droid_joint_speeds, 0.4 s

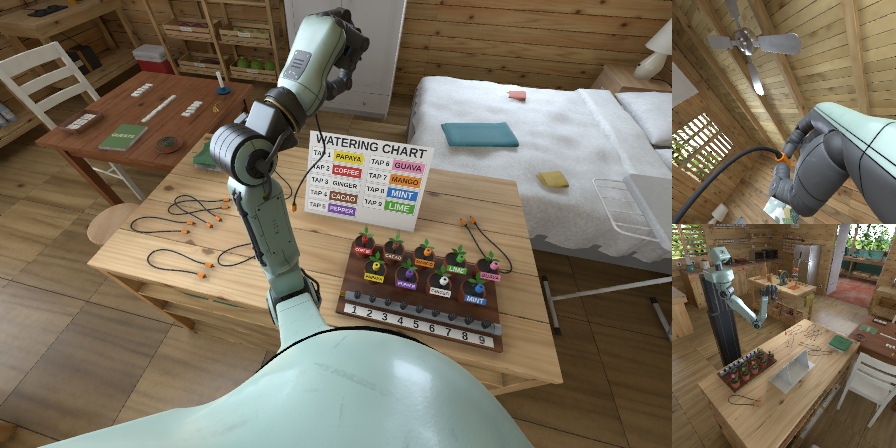R joints -37 35 136 -67 -67 1, 597 109 1439, 81 -50 -30, 31 -5 95, 1, tips 24 40 129, 25 68 131, 8 54 76, -13 52 67. Torso joints 655. Base. Camera 102 19 1628, 59 15 -79, 25 -97 0

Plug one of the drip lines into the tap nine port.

[0.00, 0.00, 0.00, 0.00, 0.00, 0.00, 1.00, 0.000, 0.000, 0.000, 0.000, 0.000, 0.000, 0.000, 0.000, 0.000, 0.000, 0.000, 0.000, 0.000, 0.000, 0.000, 0.000]
